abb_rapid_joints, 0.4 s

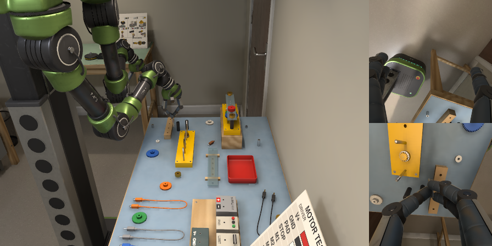R joints -71 22 88 -31 -86 -126, 310 283 126, -3 2 -100, -97 -23 3, 0, tips 0 -6 145, 12 4 145, -12 9 146. L joints 99 5 108 40 -102 113, 80 642 115, -1 -1 -100, 94 33 -1, 126, tips 0 75 145, 12 -74 147, -12 -74 147. Torso joints 626. Base. Camera 499 -1005 851, -9 85 -51, 100 7 -5
T_ROB_R: MoveAbsJ [-70.7,21.8,87.6,-30.9,-85.9,-126.3], vmax, fine, tool0;
T_ROB_R: g_MoveTo 0.0;
T_ROB_R: Set_thumb [0.0,-5.7,144.6];
T_ROB_R: Set_index [11.5,3.8,145.2];
T_ROB_R: Set_middle [-11.5,9.1,146.1];
T_ROB_L: MoveAbsJ [99.5,5.3,108.1,40.0,-101.8,112.8], vmax, fine, tool0;
T_ROB_L: g_MoveTo 126.1;
T_ROB_L: Set_thumb [0.0,75.2,145.4];
T_ROB_L: Set_index [11.5,-74.1,146.5];
T_ROB_L: Set_middle [-11.5,-74.1,146.5];
Set_torso [626.2];
Set_base [0.0,0.0,0.0];

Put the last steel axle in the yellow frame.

T_ROB_R: MoveAbsJ [-67.2,15.7,96.7,-31.6,-90.7,-124.2], vmax, fine, tool0;
T_ROB_R: g_MoveTo 0.1;
T_ROB_R: Set_thumb [0.0,-0.2,142.1];
T_ROB_R: Set_index [11.5,2.1,144.6];
T_ROB_R: Set_middle [-11.5,2.3,143.3];
